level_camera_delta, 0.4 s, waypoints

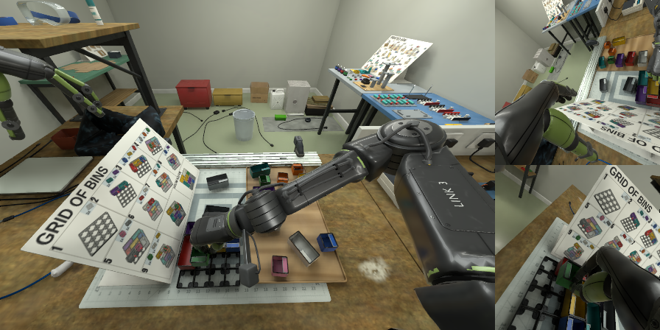R -102 454 155, -16 99 -2, -98 -16 8, 0, tips 15 41 125, 16 53 126, 6 45 65, -10 42 58, -22 41 52. L -348 154 279, 0 100 0, -69 0 -72, 96, tips 15 12 123, 21 -106 124, 4 -106 125, -13 -107 122, -28 -104 102. Base. Camera 542, 0 69 72, 100 0 0

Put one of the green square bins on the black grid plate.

R500531501500500500500t501508497i501492497m500500500r500500500l500500500 L499500500500500500500 B500500500
